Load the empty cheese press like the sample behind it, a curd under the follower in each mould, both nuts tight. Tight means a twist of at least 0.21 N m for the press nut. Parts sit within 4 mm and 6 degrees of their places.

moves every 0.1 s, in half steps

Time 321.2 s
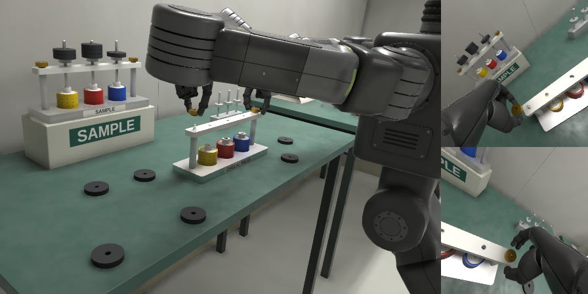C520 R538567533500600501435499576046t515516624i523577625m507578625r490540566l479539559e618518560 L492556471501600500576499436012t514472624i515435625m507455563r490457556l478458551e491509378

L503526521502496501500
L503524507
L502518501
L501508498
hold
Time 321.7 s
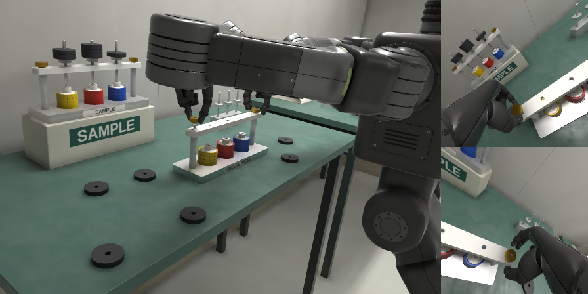C520 R538567533500600501435499576046t515516624i523577625m507577625r490540566l479539559e618518560 L492561474501600500578500437012t514472624i515435625m507455563r490457556l478458551e491511382

hold
L503498499
hold
hold
L502498497
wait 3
L503498499
L502500501
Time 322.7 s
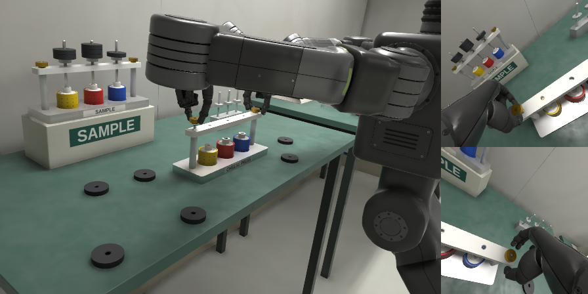C520 R538567533500600501435499576046t515516624i523577625m507578625r490540566l479539559e618518560 L492561474501600500578500437012t514472624i515435625m507455563r490457556l478458551e491511381

L503502502
L503506499e501496503
L503506499
L503506499
L503508499
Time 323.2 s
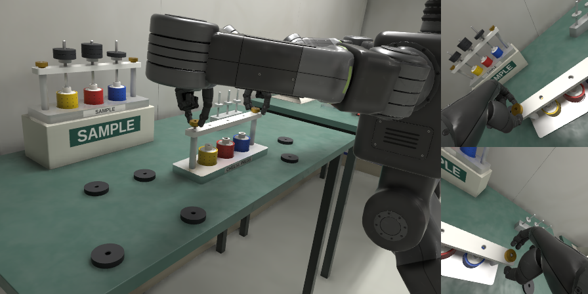C520 R538567533500600501435499576046t515516624i523577625m507578625r490540566l479539559e618517560 L492564474501600500578500437012t515472624i515435626m507455563r490457556l478458551e491511382

L503508499
L501506498
hold
hold
L503498499
hold
